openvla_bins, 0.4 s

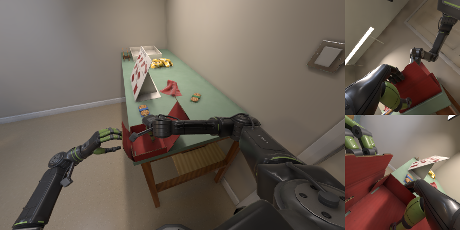R -122 83 637, -13 58 80, -47 -75 47, 96, tips 15 -9 122, 21 104 124, 4 105 125, -12 106 122, -28 102 103. L -235 121 542, 83 4 55, -35 80 48, 52, tips 15 -14 124, 21 -80 125, 4 -82 126, -12 -81 121, -27 -83 110. Base. Camera 1370, 0 -75 -66

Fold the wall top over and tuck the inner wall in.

128 128 128 128 128 128 255 128 128 128 128 127 128 128 128 128 128 128 128 128 128 128 135 125 129 127 128 130 140 128 128 128 128 128 128 128 128 128 128 128 128 128 128 128 128 128 128
